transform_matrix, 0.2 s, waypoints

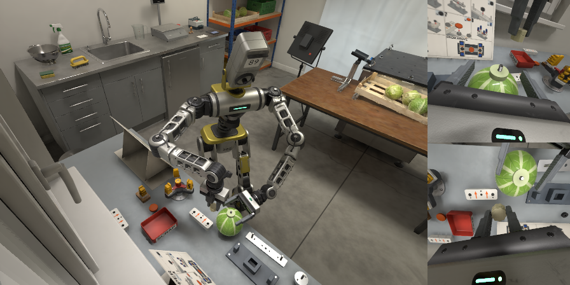R 494 -264 195, 0 1 -100, 74 67 1, 31. L 512 -184 124, 17 -97 -17, -99 -17 0, 100. Base. Camera 1027 -482 1041, -71 27 -65, 32 95 4
right matrix: -0.672 0.740 0.003 0.494 0.740 0.672 0.005 -0.264 0.002 0.005 -1.000 0.195; gripper: 0.031
left matrix: 0.027 -0.985 0.170 0.512 -0.168 -0.172 -0.971 -0.184 0.985 -0.002 -0.170 0.124; gripper: 0.100
base: 0.000 0.000 0.000

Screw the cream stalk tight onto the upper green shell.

right matrix: -0.963 0.269 0.005 0.528 0.269 0.963 0.006 -0.205 -0.003 0.007 -1.000 0.188; gripper: 0.000
left matrix: 0.029 -0.984 0.176 0.514 -0.169 -0.179 -0.969 -0.195 0.985 -0.002 -0.172 0.109
